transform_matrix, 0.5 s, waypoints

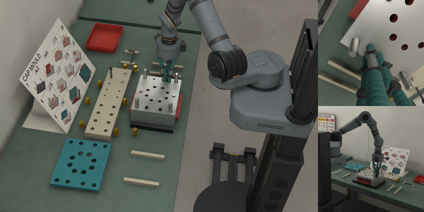R 415 -191 102, -2 0 -100, 14 99 0, 13. Base. Camera 275 1214 1304, 9 -71 -70, -99 -16 4
matrix: -0.990 0.137 -0.015 0.415 0.137 0.991 0.003 -0.191 0.015 0.001 -1.000 0.102; gripper: 0.013
base: 0.000 0.000 0.000

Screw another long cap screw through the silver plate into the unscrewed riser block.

matrix: -0.919 0.393 -0.013 0.416 0.393 0.920 -0.001 -0.191 0.011 -0.006 -1.000 0.103; gripper: 0.019
